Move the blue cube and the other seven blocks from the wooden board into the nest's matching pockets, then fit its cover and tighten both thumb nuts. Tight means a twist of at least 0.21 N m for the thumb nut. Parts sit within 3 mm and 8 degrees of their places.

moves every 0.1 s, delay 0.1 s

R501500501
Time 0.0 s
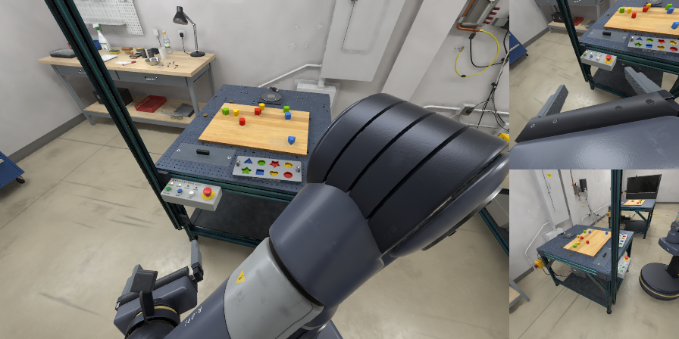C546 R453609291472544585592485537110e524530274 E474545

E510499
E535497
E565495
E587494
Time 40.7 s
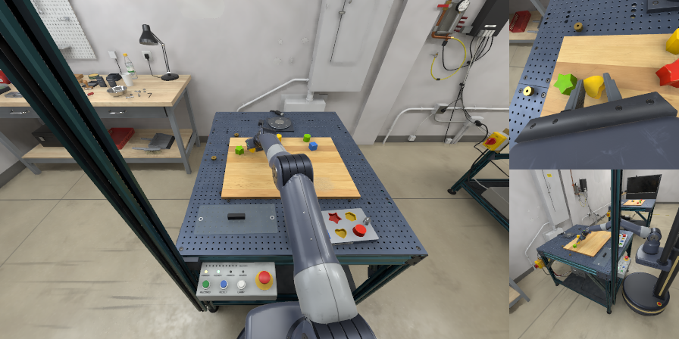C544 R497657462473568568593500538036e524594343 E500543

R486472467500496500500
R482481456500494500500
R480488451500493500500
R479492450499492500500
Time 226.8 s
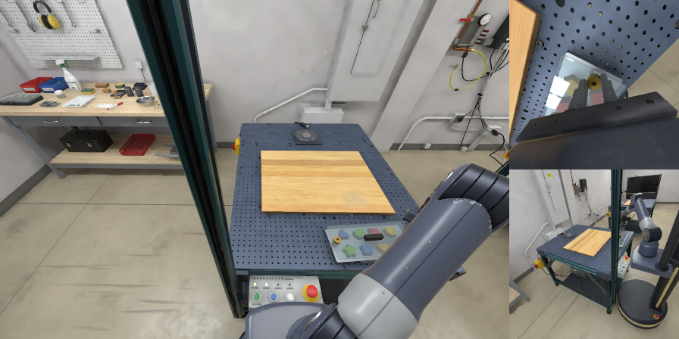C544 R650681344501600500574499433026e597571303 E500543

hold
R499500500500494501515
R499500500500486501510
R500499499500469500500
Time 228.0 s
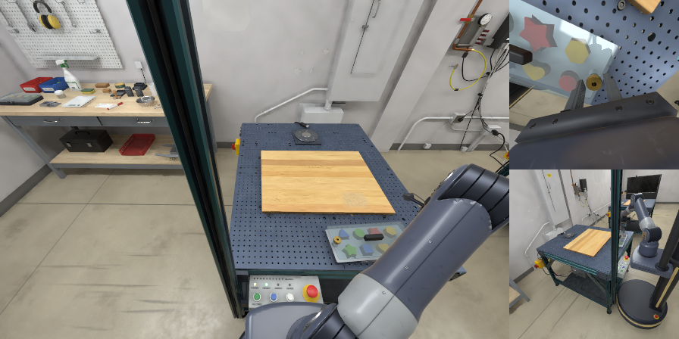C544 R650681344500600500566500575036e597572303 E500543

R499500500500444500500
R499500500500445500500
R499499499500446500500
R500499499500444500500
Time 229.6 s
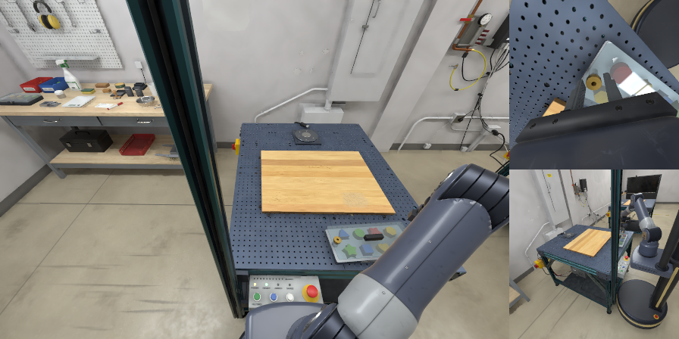C544 R650681343500600500450500414036e597571303 E500543

R499500500500446500500
R499500500501445500500
R500499500501449500482
R500499499
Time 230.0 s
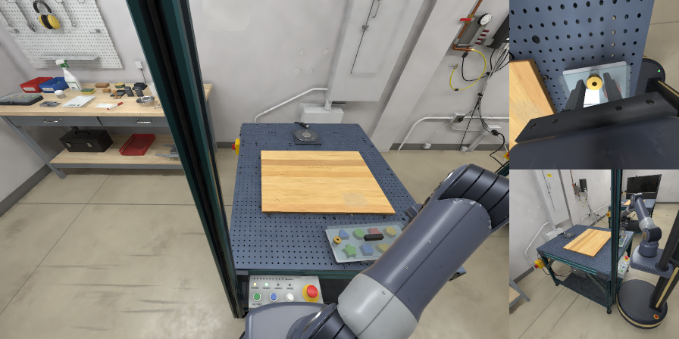C544 R650681344500600500529500404036e597572303 E500543

R499499499500502500500
R499499499500529500500
R499499499500546500500
R499500499500554500500
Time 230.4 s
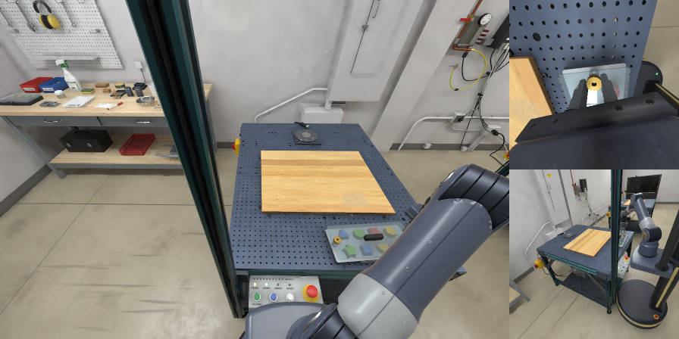C544 R650681343500600500514500401027e597571303 E500543

R499500499500554500500
R499500500499555500500
R499500500499554500500
R499500500500555500500
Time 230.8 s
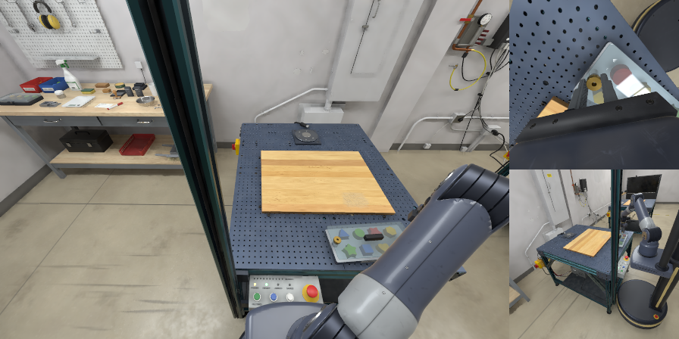C544 R650681344500600499437500422027e597572303 E500543

R499500500500556500500
R499500500500556500500
R499500500500554500500
R499500500500555500500
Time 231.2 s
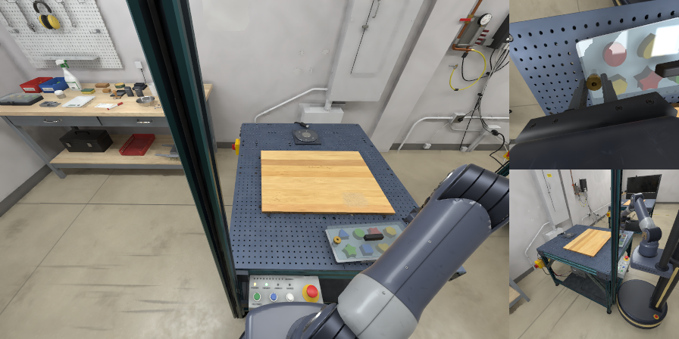C544 R650681344500600499400500495027e597572304 E500543

R499500500500555500500
R499500500501555500500
R499500500501555500500
R499499499500554500500
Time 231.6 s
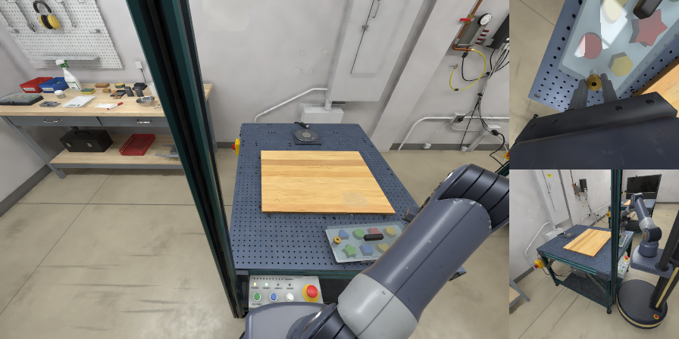C544 R650681344500600500429500570027e597572303 E500543

R499499499500554500500
R499500499500554500500
R499500499500556500500
R499500500500555500500
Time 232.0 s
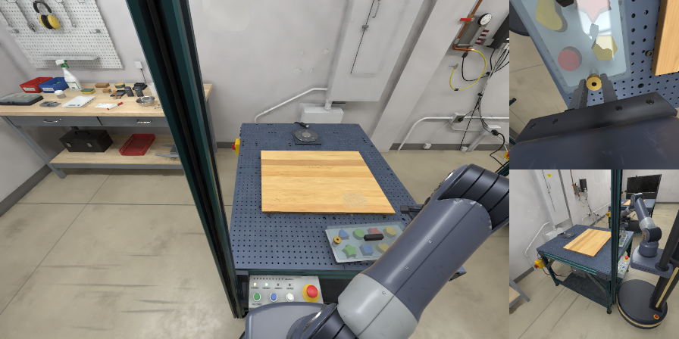C544 R650682344500600500504500600027e597572303 E500543

R499500500500554500500
R499500500500555500500
R499500500500554500500
R499500500500555500500
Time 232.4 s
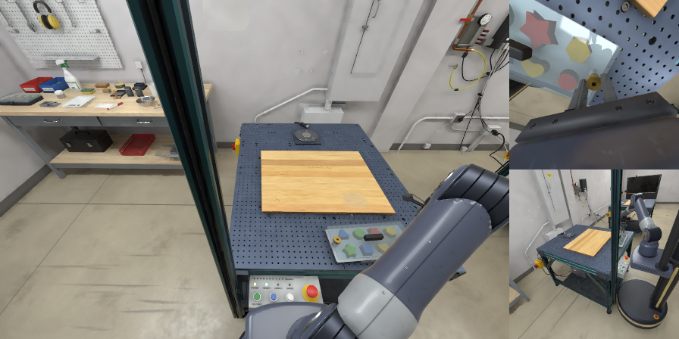C544 R650682344500600500576500565027e597572303 E500543

R499500500500555500500
R499500500500554500500
R499500500500555500500
R499500500500555500500
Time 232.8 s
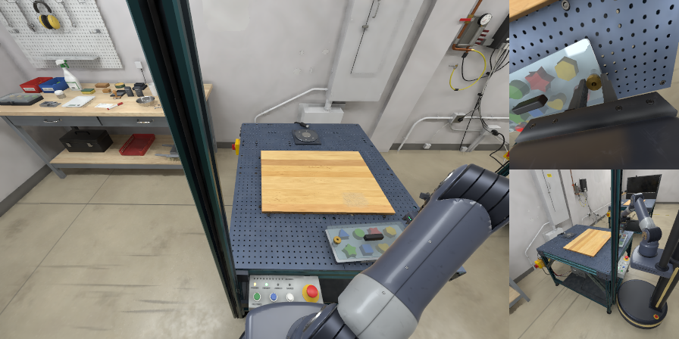C544 R650682344500600500599500488027e597572303 E500543

R499500500500552500500
R499500500500531500500
R499500500500512500500
hold
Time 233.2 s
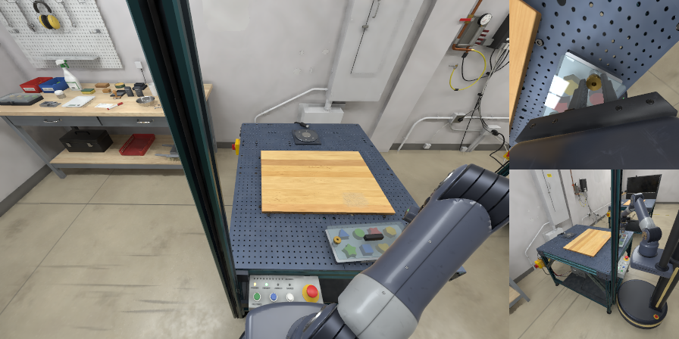C544 R650682344500600500575500434027e597572303 E500543

hold
R499500500500494500515
R499500500500485500509
R499499499500469500500
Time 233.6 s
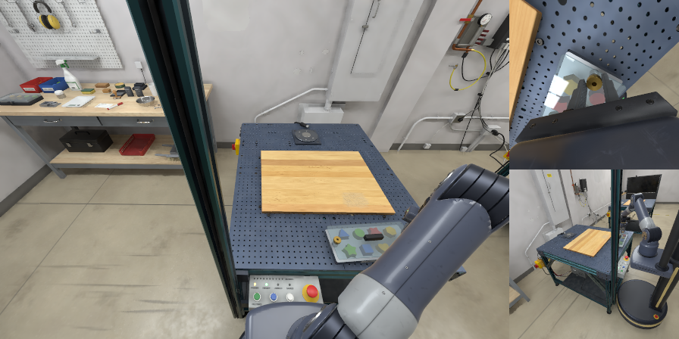C544 R650682344500600500579500438034e597572303 E500543

R500499499500454500500
R500499499500446500500
R500499499500444500500
R499499499500445500500
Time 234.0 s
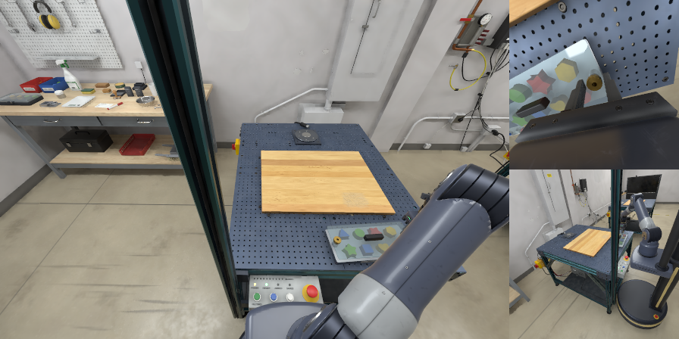C544 R650682344500600499600500502036e597572303 E500543

R499499500500445500500
R500499500500446500500
R500499499500445500500
R499500499500446500500
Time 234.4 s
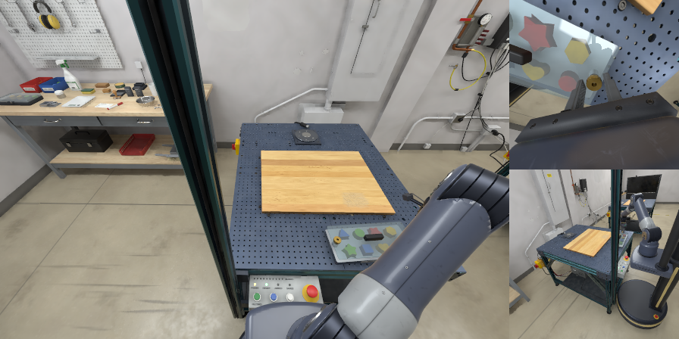C544 R650682344501600499566500575036e597572303 E500543

R499499500500445500500
R499499500500445501500
R500499499500445501500
R500500499500445500500
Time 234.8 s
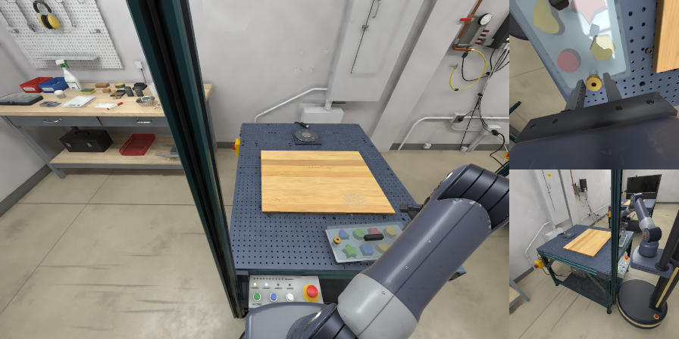C544 R650682344500600500489500599036e597572303 E500543

R499499499500445500500
R499499500500444500500
R499499500500445500500
R499500499500446500500
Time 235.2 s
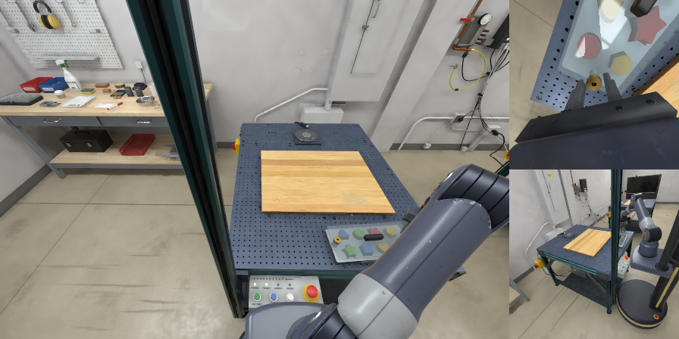C544 R650682344500600499418500558036e597572303 E500543

R499499499500446500500
R500499499500445500500
R500499500500444500500
R500500500500445500500
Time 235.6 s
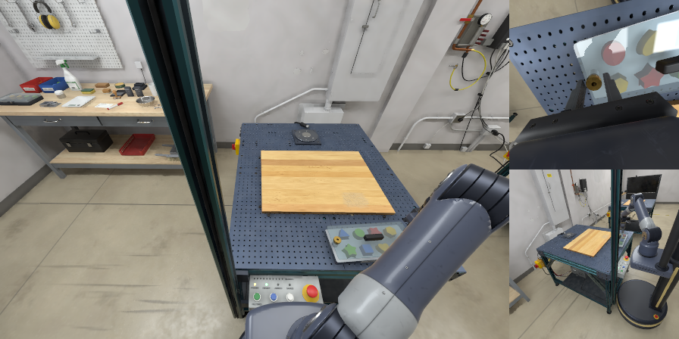C544 R650682343500600499402500479036e597572303 E500543

R499500499500446500500
R499499499500445500500
R499499499500445500500
R499499500500446500500
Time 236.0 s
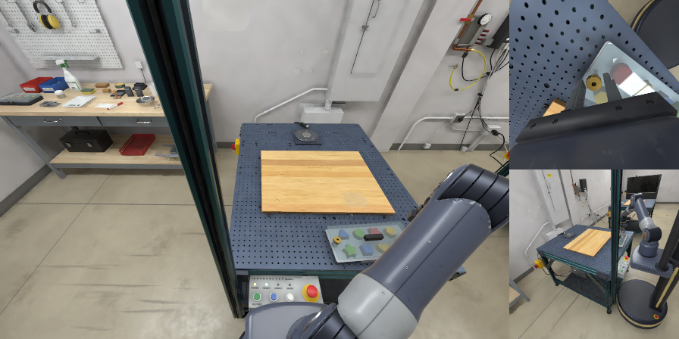C544 R650682343500600499450500414036e597572303 E500543

R499499500501445500500
R500499499501445500500
R500499499500450500483
hold
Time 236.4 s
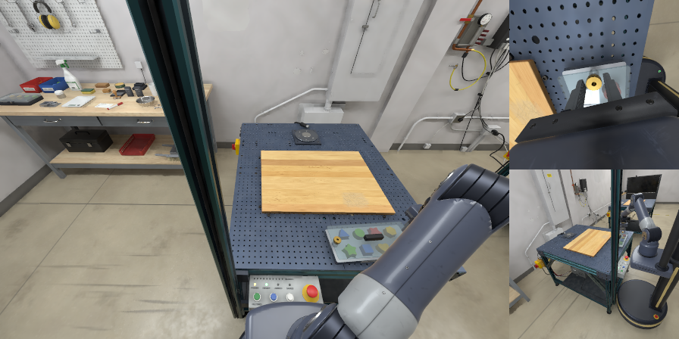C544 R650682343500600500529500404035e597572303 E500543

R499500500500502500500
R499500499500529500500
R499500499500547500500
R499500499500553500500
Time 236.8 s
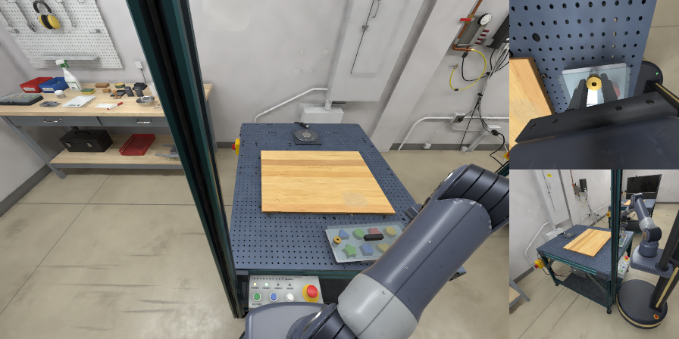C544 R650682344500600500514500401027e597572303 E500543

R499500500500554500500
R499500500500555500500
R499500500500555500500
R499500499500555500500
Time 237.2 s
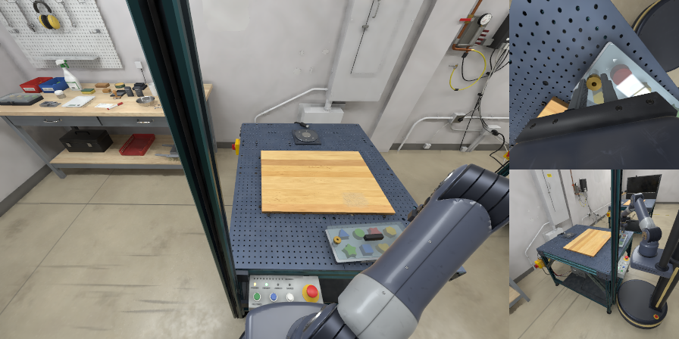C544 R650682344500600500437500422027e597572303 E500543

R499500499500555500500
R499500499500554500500
R499500499500554500500
R499500500500555500500
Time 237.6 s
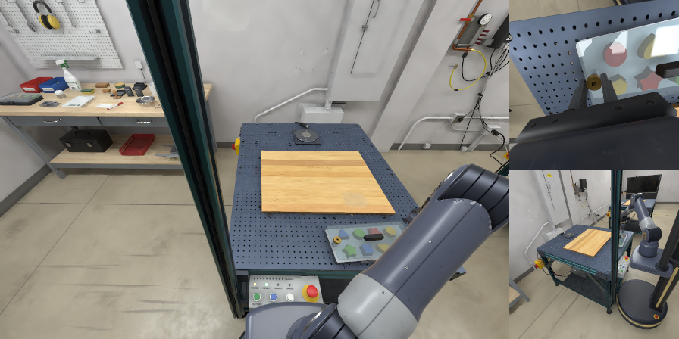C544 R650682343500600500400500494027e597572303 E500543

R499500500500556500500
R499500500500555500500
R499500499500555500500
R499500499500554500500
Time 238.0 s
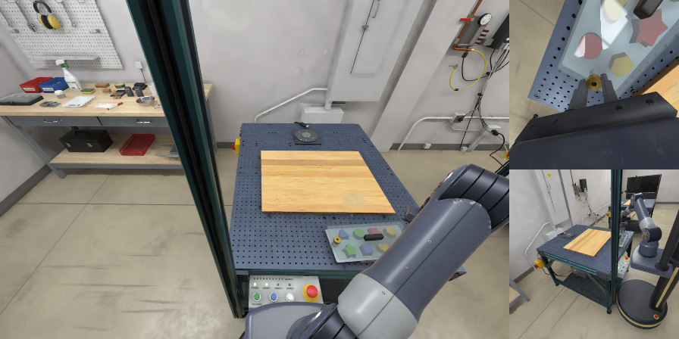C544 R650682344500600500429500570027e597572303 E500543

R499500499500555500500
R499500499500555500500
R499500500500556500500
R499500500500555500500
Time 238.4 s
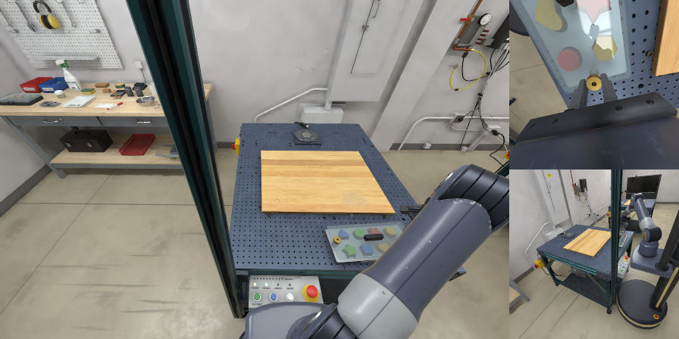C544 R650682343500600500504500600027e597572303 E500543

R499500500500554500500
R499500499500555500500
R499500499500554500500
R499500499500555500500
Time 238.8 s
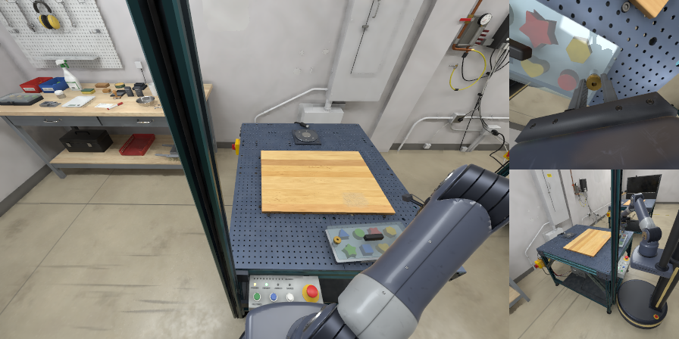C544 R650682344500600500577500564027e597572303 E500543

R499500500500554500500
R499500500500554500500
R499500500500555500500
R499500499500556500500
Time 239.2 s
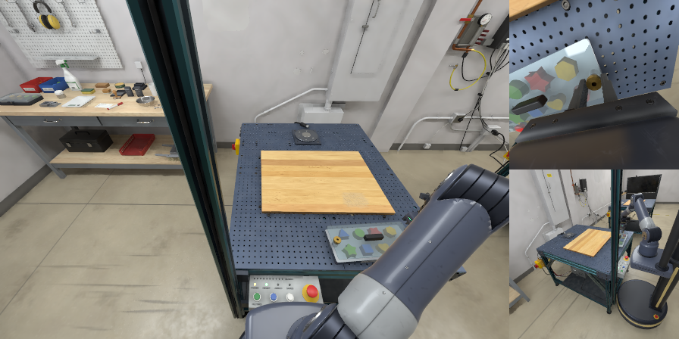C544 R650682344500600500599500488027e597572303 E500543

R499500499500551500500
R499500499500531500500
R499500499500512500500
hold
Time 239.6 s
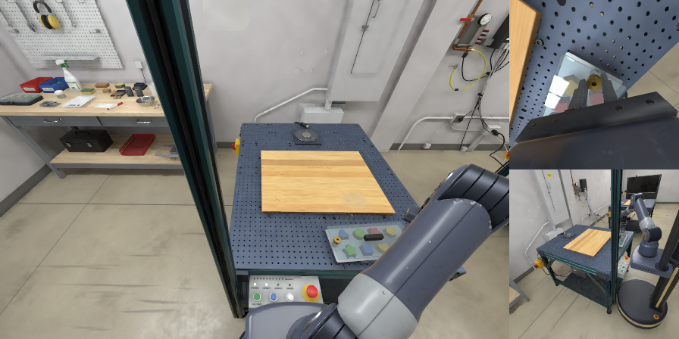C544 R650682343500600500575500434027e597572303 E500543

hold
R499500500500494500515
R499500500500486500509
R499500500500471500500
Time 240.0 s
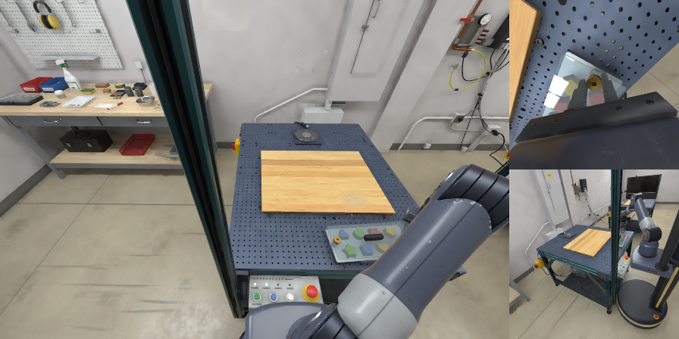C544 R650682344500600500579500438033e597572303 E500543

R500499499500457500500
R500499499500451500500
R500499499500449500500
R499499500500449500500
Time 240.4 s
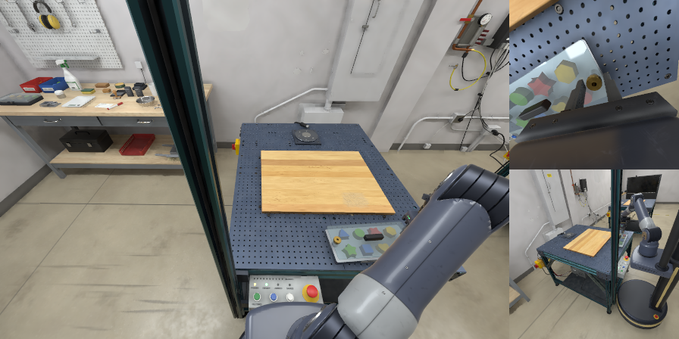C544 R650682343500600500600500497036e597572303 E500543

R499499500500449500500
R499499500500450500500
R500499499500450500500
R500499499500449500500
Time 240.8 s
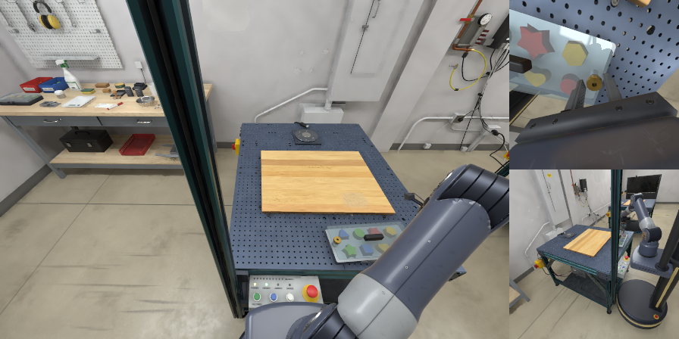C544 R650682344500600499574500568036e597572304 E500543

R500499499500450500500
R499499500500450500500
R499499500500449500500
R499500499500450500500
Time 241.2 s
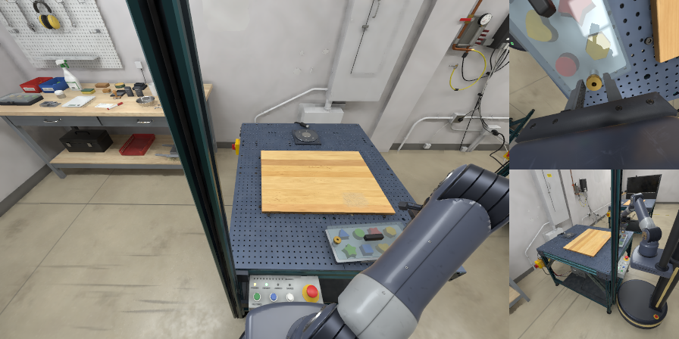C544 R650682344501600499506500600036e597572304 E500543

R499500499500449500500
R500499499500450501500
R500499500500450500500
R499499500500450500500
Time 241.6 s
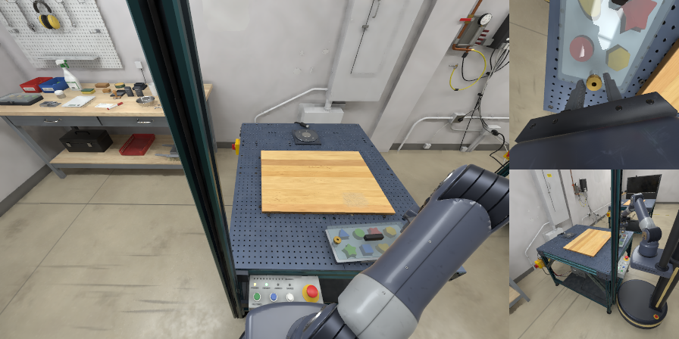C544 R650682343500600500435500576036e597572303 E500543

R499499500500454500483
hold
R499500499500503500500
R499500499500527500500
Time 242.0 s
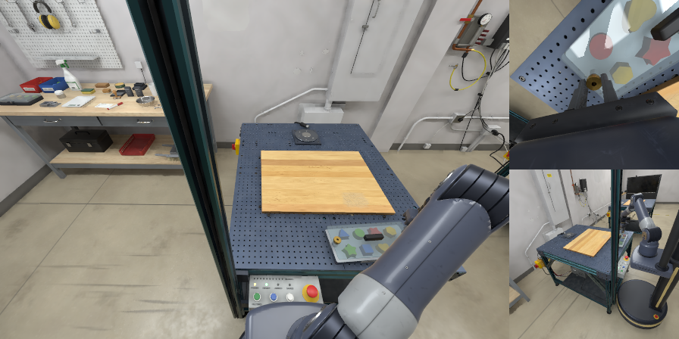C544 R650682344500600500407500536027e597572304 E500543

R499500499500542500500
R499500499500547500500
R499500499500549500490
R499500499500549500500
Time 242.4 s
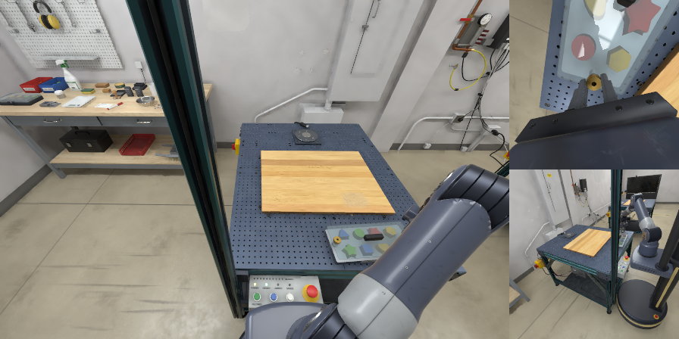C544 R650682344500600500445500583027e597572303 E500543

R499500499500549500500
R499500499500548500500
R499500499500546500500
R499500500500529500500
